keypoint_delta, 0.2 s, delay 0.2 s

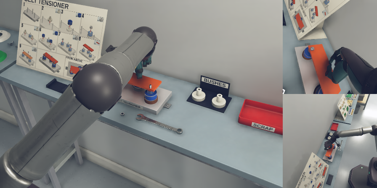R -49 682 927, 1 100 -2, -16 2 99, 2, tips 18 34 106, 18 58 108, 7 44 63, -10 42 57, -22 41 52. Base. Camera 1641, -4 64 77, 100 6 0

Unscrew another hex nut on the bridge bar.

R503501499508500516485500491t501510495i503489493m500501499r499501499l500501499 B500500500
